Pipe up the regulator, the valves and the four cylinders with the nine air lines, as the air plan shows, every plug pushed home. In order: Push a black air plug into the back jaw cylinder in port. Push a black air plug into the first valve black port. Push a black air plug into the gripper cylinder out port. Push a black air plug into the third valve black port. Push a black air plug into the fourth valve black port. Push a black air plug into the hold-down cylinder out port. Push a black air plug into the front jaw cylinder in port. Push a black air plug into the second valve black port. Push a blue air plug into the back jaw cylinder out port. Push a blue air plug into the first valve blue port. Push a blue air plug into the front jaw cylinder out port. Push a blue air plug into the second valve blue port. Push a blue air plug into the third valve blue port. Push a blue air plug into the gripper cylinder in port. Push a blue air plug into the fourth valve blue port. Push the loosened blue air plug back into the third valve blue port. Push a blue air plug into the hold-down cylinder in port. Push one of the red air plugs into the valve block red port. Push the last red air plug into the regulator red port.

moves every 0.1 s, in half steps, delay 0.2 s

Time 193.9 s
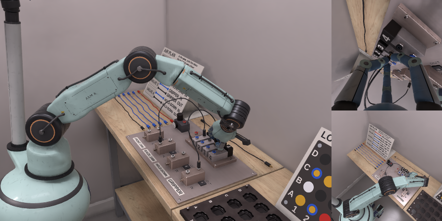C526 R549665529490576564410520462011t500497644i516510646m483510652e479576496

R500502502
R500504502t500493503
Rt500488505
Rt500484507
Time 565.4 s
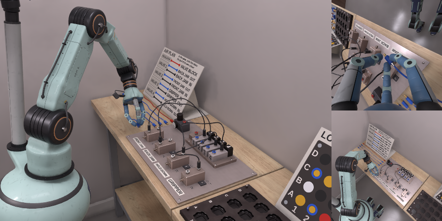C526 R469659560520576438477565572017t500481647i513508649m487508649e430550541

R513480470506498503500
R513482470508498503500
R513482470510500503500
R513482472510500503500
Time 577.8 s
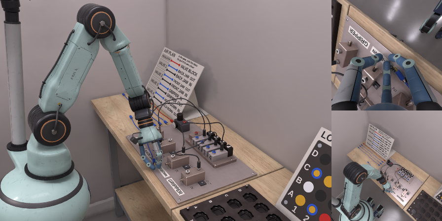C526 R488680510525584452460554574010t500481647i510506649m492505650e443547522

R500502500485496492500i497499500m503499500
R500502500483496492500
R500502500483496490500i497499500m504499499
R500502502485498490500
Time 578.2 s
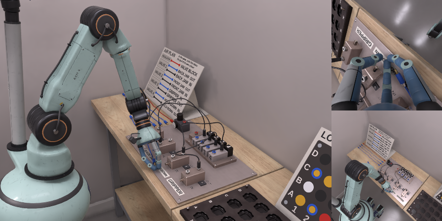C526 R488680509532576444462565566007t500481647i508505650m494504650e445550527

R500502500485498492500
R500502500485500492500
R500502502487500491500
R500502502491500495500
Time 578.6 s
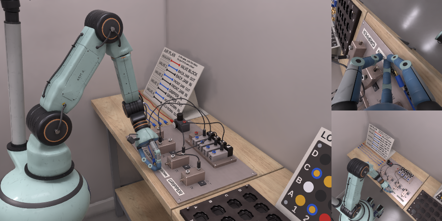C526 R488680509537568437465573559007t500481647i508504651m495504650e447554533

R500500500496500498500
hold
hold
hold
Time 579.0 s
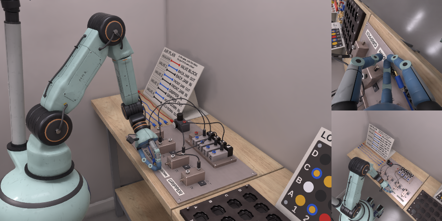C526 R488680509538565434467576556007t500481647i508504651m495504650e448556535

hold
R500498500i508505496m485508499
R500496500
R500492498i508505497m488506498
R502488496502502502500m496502497
R503482494508506503500
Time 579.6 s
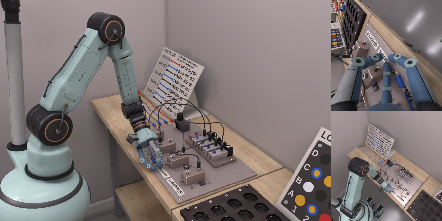C526 R488679509538565434467576556021t500481647i515509647m483510649e447555535

R504478496513510507500
R500478502517512508500
R499482510519514508500
R498488514519516508500
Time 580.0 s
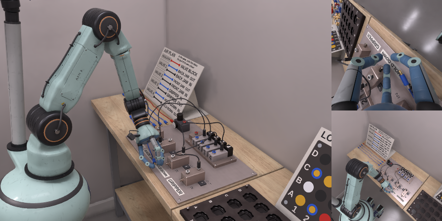C526 R488675509530573439468568566022t500481647i516510647m483510646e444550528

R498492518519516510500
R496494521521516510500
R497496523521518508500
R495498527519518506500
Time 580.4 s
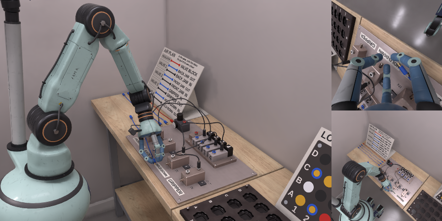C526 R487674513519582446472557577022t500481647i516510647m483510646e441546523

R493502529519518504500
R493504529519520504500
R495506523519520504500
R498514514517516504500
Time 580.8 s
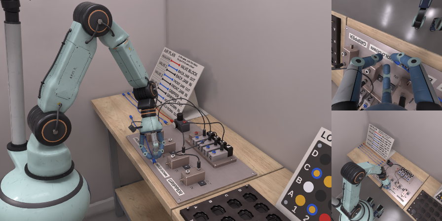C526 R485674519510589456482545587022t500481647i516510647m483510646e440545522

R499518506512514503500
R500518500508510503500
R500516500
R500510500502502500500
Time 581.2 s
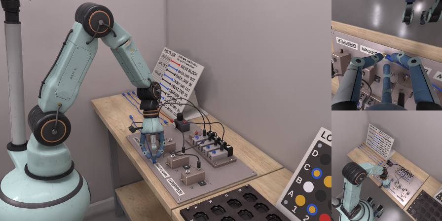C526 R485677521503593464490536593022t500481647i516510647m483510646e442546521

hold
hold
hold
hold
R500504498500498500500
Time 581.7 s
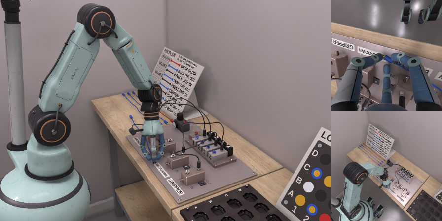C526 R485679521503594465491535593022t500481647i516510647m483510646e443546521

R500508498500496500500
R500508498
R498506500
hold
R500502500
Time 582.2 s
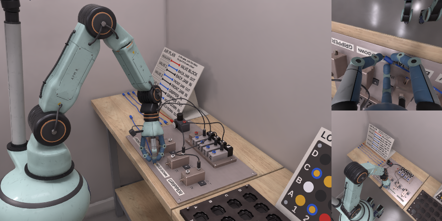C526 R485680521504594465490535593022t500481647i516510647m483510646e443547522

hold
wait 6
Ri488493496m512493496
Ri487493495
Ri488493494m512493495
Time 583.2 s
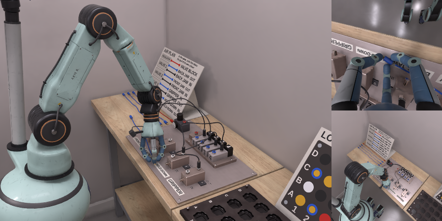C526 R485680521504594465490535593020t500481647i515509646m485509646e444547522

Ri487493492m512493494
Ri485494491m514495492
Ri485496492
Rm513499493
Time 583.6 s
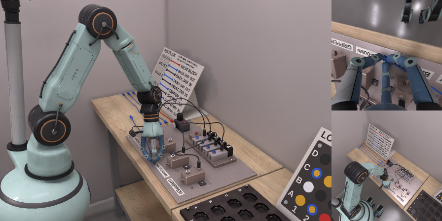C526 R485680521504594465490535593010t500481647i510502644m490502644e444547522

Ri486498492
hold
hold
Ri507504499m493504499
hold
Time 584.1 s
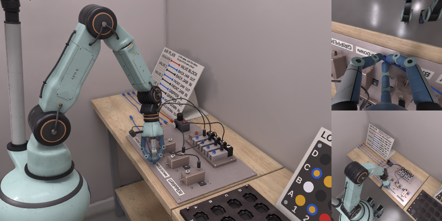C526 R485680521504594465490535593010t500481647i510502644m490502644e444547522

hold
Ri509506501m491506501
Ri503504502m497504502
Ri501503503m500503503
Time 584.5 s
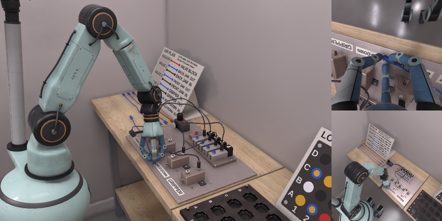C526 R485680521504594465490535593021t500481647i517506643m483506643e444547522

Ri498501503
Rm503500502
Ri498500501m502500501
hold
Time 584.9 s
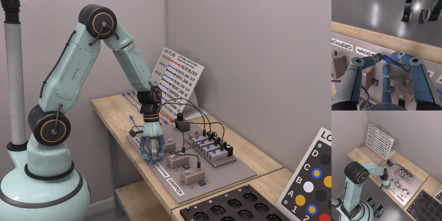C526 R485680521504594465490535593023t500481647i518509646m482509646e444547522

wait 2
R500498498502498500500
R500498496506498499500
R500498496510498501500
R500496496512496503500
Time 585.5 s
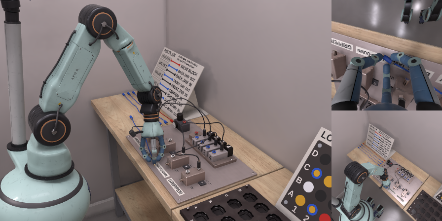C526 R485680521504594466489534593022t500481647i517509647m483509647e443546521

R500496496514496502500
R500496496514496502500
R500496496514496502500
R502496498514496502500
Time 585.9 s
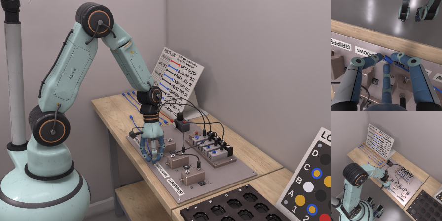C526 R485680520503597475486525596022t500481647i517509647m483509647e441544517

R502498498510498501500
R500500498508498499500
R500502498
R500504500
